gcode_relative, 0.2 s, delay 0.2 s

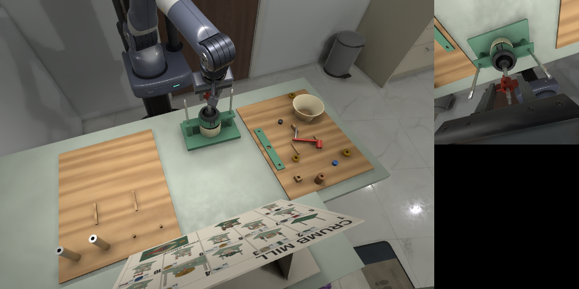R 496 133 1042, -37 4 -93, -8 -100 0, 45. Base. Camera 1039 -62 1582, -53 22 -82, 38 93 0

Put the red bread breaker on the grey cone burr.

G91 G1 X-0.1 Y-1.2 Z-9.1 A0.0 B0.0 C0.0 S41.8
